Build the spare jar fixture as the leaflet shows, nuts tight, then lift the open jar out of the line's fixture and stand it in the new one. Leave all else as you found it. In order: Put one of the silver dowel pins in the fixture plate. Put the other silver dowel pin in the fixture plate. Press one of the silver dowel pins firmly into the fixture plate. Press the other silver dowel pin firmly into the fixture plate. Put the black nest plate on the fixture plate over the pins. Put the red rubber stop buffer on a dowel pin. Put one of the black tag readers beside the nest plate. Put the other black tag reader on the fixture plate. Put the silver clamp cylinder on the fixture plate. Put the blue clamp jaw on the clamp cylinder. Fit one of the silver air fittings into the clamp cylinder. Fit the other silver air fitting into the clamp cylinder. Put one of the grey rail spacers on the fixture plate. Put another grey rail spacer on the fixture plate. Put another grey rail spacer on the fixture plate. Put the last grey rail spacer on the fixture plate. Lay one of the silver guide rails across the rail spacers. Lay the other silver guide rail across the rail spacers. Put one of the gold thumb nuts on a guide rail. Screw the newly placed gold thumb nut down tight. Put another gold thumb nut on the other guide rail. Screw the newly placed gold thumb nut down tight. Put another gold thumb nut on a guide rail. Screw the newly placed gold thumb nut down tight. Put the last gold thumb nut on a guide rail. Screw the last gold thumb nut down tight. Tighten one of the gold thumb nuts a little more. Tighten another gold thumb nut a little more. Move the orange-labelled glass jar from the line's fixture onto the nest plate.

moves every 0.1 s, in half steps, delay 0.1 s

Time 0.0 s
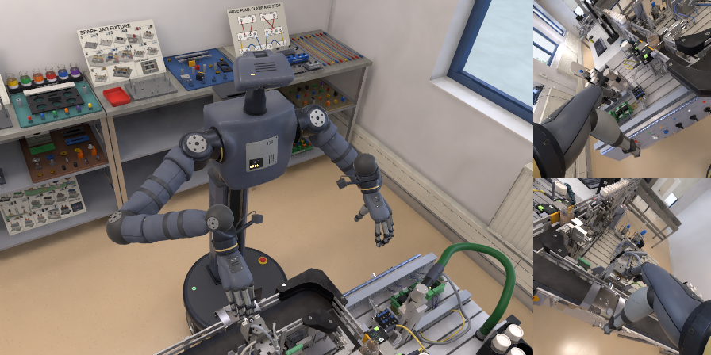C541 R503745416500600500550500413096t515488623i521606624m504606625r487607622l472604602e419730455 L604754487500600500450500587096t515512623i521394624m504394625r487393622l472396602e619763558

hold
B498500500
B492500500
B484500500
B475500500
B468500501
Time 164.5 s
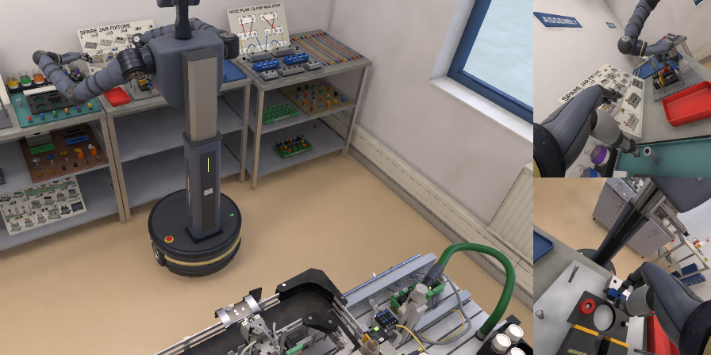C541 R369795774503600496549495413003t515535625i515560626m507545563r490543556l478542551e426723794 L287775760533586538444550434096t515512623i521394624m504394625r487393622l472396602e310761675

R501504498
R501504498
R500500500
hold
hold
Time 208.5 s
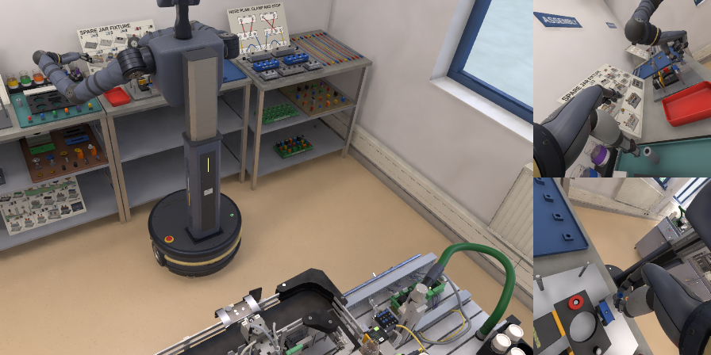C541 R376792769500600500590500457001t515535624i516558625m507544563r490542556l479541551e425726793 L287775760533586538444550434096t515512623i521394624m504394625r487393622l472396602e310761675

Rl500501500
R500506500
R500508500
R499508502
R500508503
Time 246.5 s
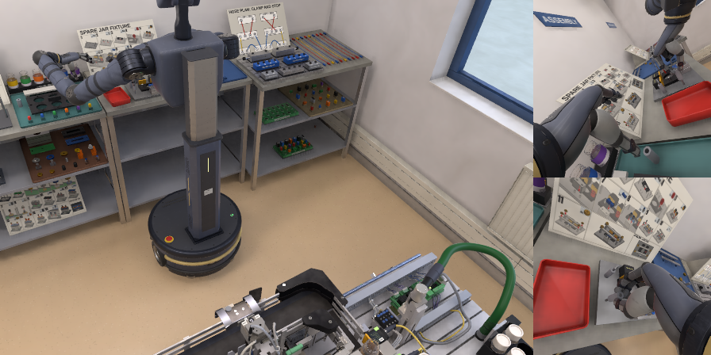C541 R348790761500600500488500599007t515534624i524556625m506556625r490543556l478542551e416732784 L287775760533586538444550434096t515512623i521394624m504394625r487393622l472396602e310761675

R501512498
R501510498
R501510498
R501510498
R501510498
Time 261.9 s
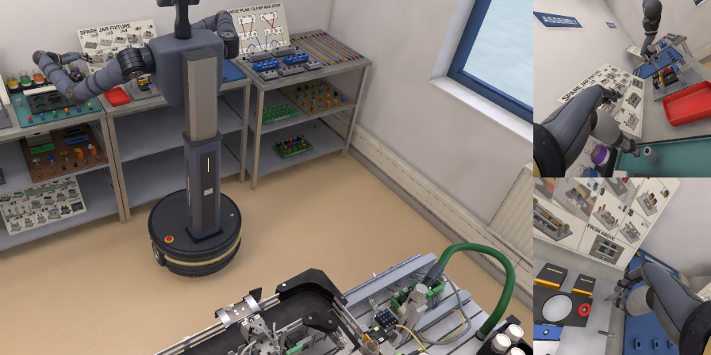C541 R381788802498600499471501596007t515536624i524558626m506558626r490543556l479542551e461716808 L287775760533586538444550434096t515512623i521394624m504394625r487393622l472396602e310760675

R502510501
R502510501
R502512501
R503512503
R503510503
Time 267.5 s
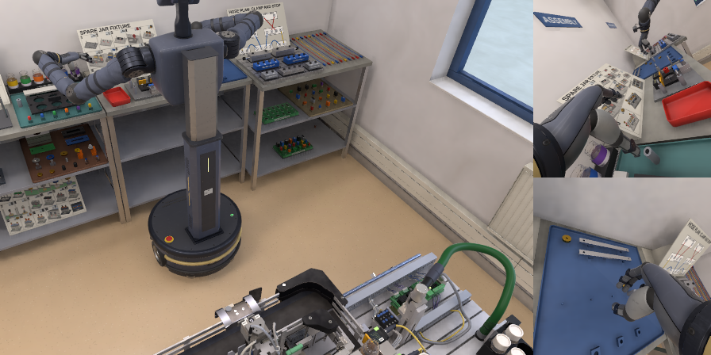C541 R426779838499600500508500600028t515525625i524568626m506568625r490540566l478539560e503711803 L287775760533586538444550434096t515512623i521394624m504394625r487393622l472396602e310760675

R561500552500516500500
R561498552500516500500
R562506547501514498500
R551522539501510498500
R537542527500506500500
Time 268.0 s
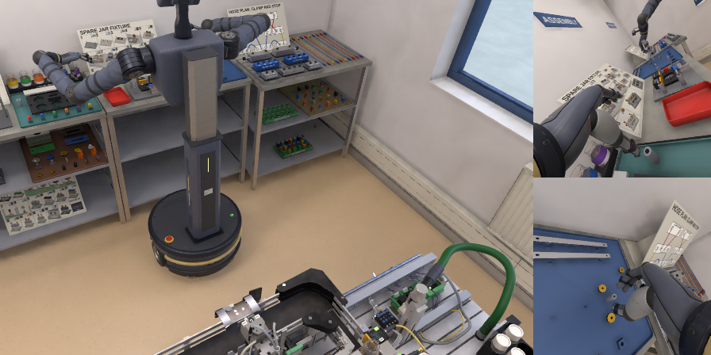C541 R443782851499600500522500598028t515525625i524568626m506568625r490540566l478539560e511712799 L287775760533586538444550434096t515512623i521394624m504394625r487393622l472396602e310760675

R521552515
R509552505
R503542500
R503528500
R503512500
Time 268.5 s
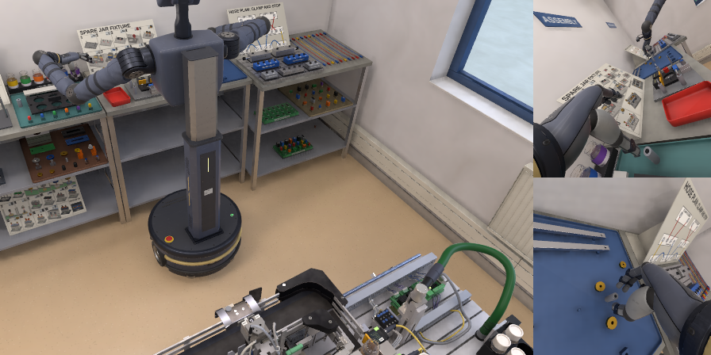C541 R446794853499600500523501597028t515525625i524568626m506568625r490540566l478539560e511716799 L287775760533586538444550434096t515512623i521394624m504394625r487393622l472396602e310760675

hold
hold
hold
R500502500
R500506500
R500510500501500498500
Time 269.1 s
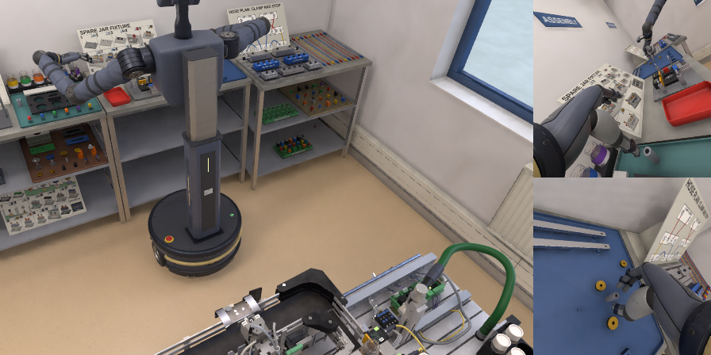C541 R446795853499600500523500597028t515525625i524568626m506568625r490540566l478539560e511717799 L287775760533586538444550434096t515512623i521394624m504394625r487393622l472396602e310760675

R500512500
R502510501
R502510501
R501510498
R501510498
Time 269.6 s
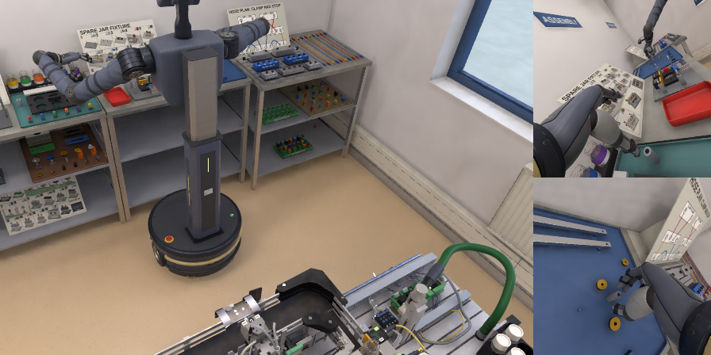C541 R447798853500600500523500597028t515525625i524568626m506568625r490540566l478539560e510718799 L287775760533586538444550434096t515512623i521394624m504394625r487393622l472396602e310760675

R500506500e495494503
R500504500
hold
hold
hold
Rt500506500i500495500m500495500
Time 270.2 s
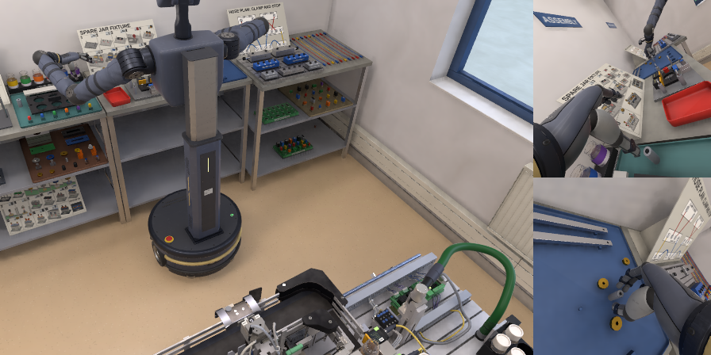C541 R447799853500600500523500597028t515525625i524568626m506568625r490540566l478539560e509717800 L287775760533586538444550434096t515512623i521394624m504394625r487393622l472396602e310761675

hold
Rt500506500i500494500m500495500
Rt500505500i500494500m500495500
Rt500505500i500494500m500495500
Rt500505500i500494500m500495500
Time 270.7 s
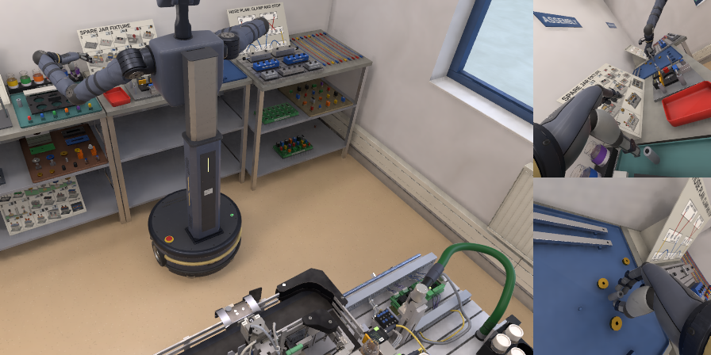C541 R447799853500600500523500597012t515533625i524560626m506561625r490540566l478539560e509717800 L287775760533586538444550434096t515512623i521394624m504394625r487393622l472396602e310761675

Rt500505500i500494500m500495500
Rt500500499i500499500m500495500
Rt501505498i499497498m500498499l501500499
Rt501510497i499495498m500497498r500501498l501500498
Rt501512497r500500497l501500497
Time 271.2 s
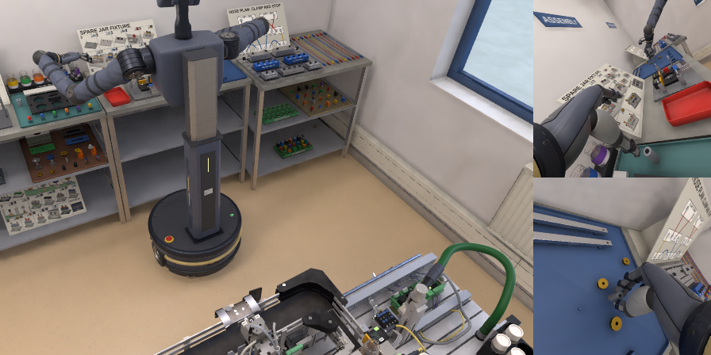C541 R447799853500600500523500597009t515533625i524558626m506558626r490540566l479539559e510717800 L287775760533586538444550434096t515512623i521394624m504394625r487393622l472396602e310761675

Rt501510498m500498499
Rt501508498m500497498r500500497l500500497
Ri498494498r500500497
Rl500500498
Rr500500497l500500498
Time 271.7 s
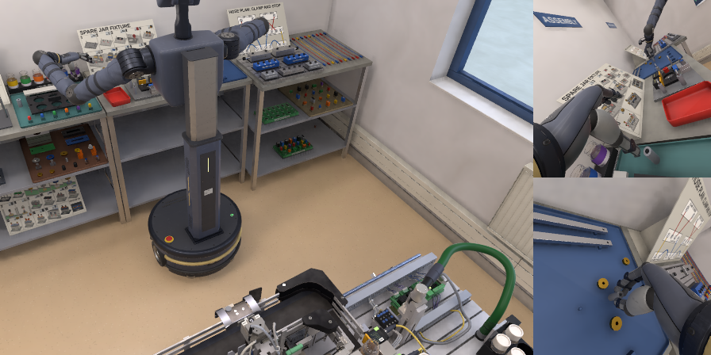C541 R447799853500600500523500597008t514535625i524558626m507558625r490540561l479540555e509717800 L287775760533586538444550434096t515512623i521394624m504394625r487393622l472396602e310761675

Rl500501498
R500492500r500501497l500501498
R500478500t502509498l500501498
R500458497i499494498l500501498
R498436496t502509497r499501499
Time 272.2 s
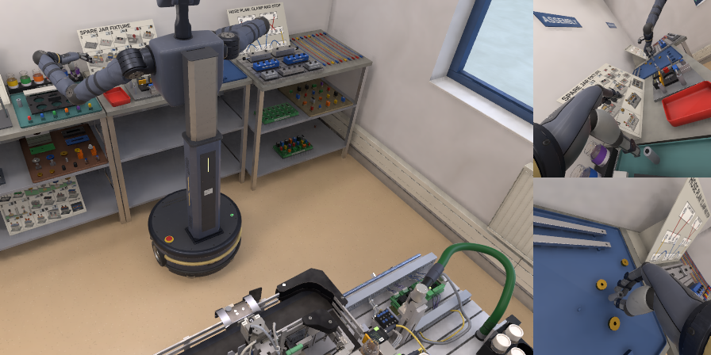C541 R447794853500600500523500597008t514535625i524558626m507558625r491541558l479541552e511715799 L287775760533586538444550434096t515512623i521394624m504394625r487393622l472396602e310761675

R493426489r499501499l500501499
R487428482i498493498
R477436474t503510497m499496498r500501499
R468444466
R461456459498494499500i499493497r500502499
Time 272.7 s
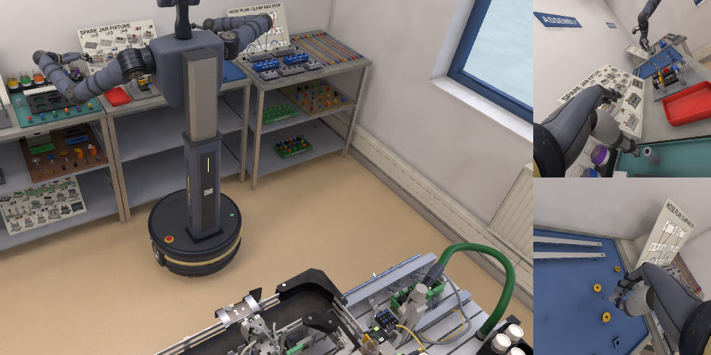C541 R442776847500600501523499597007t515535624i524558626m506558625r490542556l478542551e512710798 L287775760533586538444550434096t515512623i521394624m504394625r487393622l472396602e310761675

R456472449498490499500
R453486444500488500500t502508497m500497499
R447494442499484502500t502507498i499495498m500498500e472490513
R445498440499482502500r500499501
R445500440500484500500l500499501
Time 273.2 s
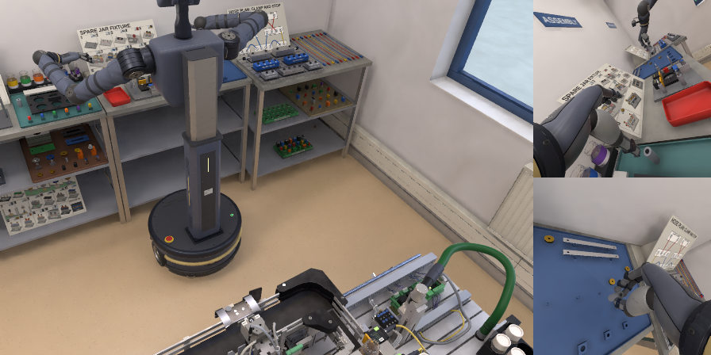C541 R428771831500600500510500600007t515535624i525558625m506558625r490543556l478542551e506708802 L287775760533586538444550434096t515512623i521394624m504394625r487393622l472396602e310760675

R447500442498484499500
R447498442498482499500
R447498439499484502500
R449498439499484502500
R451496440500484500500e449492513
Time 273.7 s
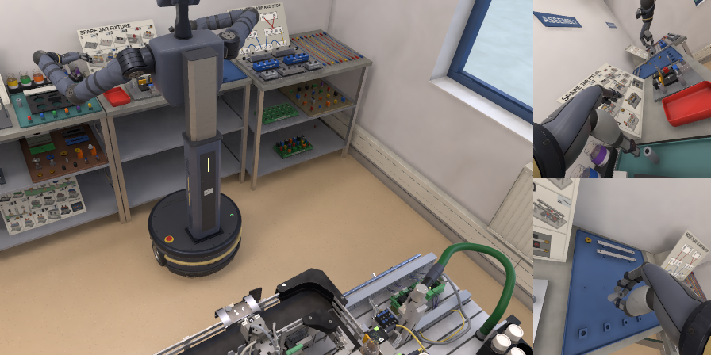C541 R413771815500600500494500600007t515535624i525558625m506558625r490542557l478541552e493708806 L287775760533586538444550434096t515512623i521394624m504394625r487393622l472396602e310760675

R452498438500482500500
R451500440500482500500
R449502439499484502500
R448502440497484500500
R448504440498484499500
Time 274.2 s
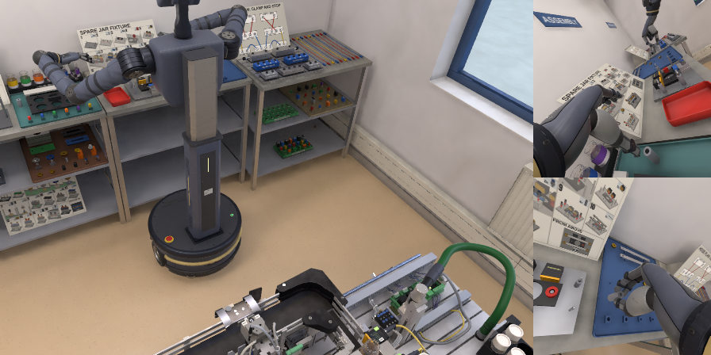C541 R399771798500600499478501597007t515535624i525558625m506558625r490542557l478541552e477707808 L287775760533586538444550434096t515512623i521394624m504394625r487393622l472396602e310760675

R452510448500488500500
R465524461500492500500
R477528474
R487524484
R493516492500500503500
